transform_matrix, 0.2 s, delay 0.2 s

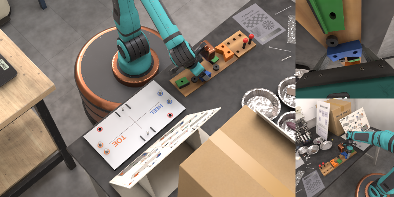R 472 -90 26, 18 42 -89, -91 41 0, 92. Camera 861 -1051 1528, -29 42 -86, 85 52 -4
matrix: -0.366 -0.912 0.184 0.472 -0.811 0.410 0.417 -0.090 -0.456 0.004 -0.890 0.026; gripper: 0.092

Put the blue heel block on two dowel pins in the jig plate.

matrix: -0.455 -0.859 0.235 0.470 -0.765 0.512 0.390 -0.097 -0.455 -0.002 -0.890 0.057; gripper: 0.082
